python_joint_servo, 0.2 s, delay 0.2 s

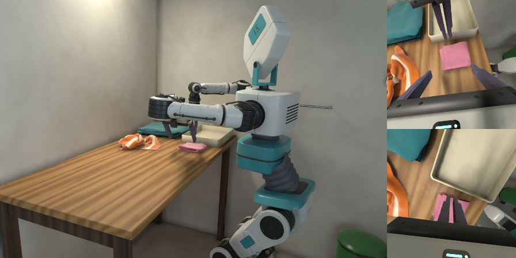R joints 99 26 -94 83 -81 91 120, 513 -118 882, 0 0 -100, -89 -45 0, 10. L joints 97 43 -96 105 -75 53 -19, 480 35 890, 13 -56 -82, -98 -22 0, 128. Torso joints 264. Base. Camera -400 1242 1290, 54 -81 -23, -82 -56 4
right.servo_j([1.736, 0.451, -1.649, 1.451, -1.422, 1.588, 2.103])
right.gripper.move(0.010)
left.servo_j([1.692, 0.743, -1.682, 1.836, -1.302, 0.929, -0.335])
left.gripper.move(0.128)
torso.move(0.264)
base.move(0.000, 0.000, 0.000)

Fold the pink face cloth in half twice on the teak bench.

right.servo_j([1.738, 0.434, -1.656, 1.429, -1.421, 1.588, 2.266])
right.gripper.move(0.008)
left.servo_j([1.612, 0.652, -1.678, 1.814, -1.382, 0.779, -0.277])
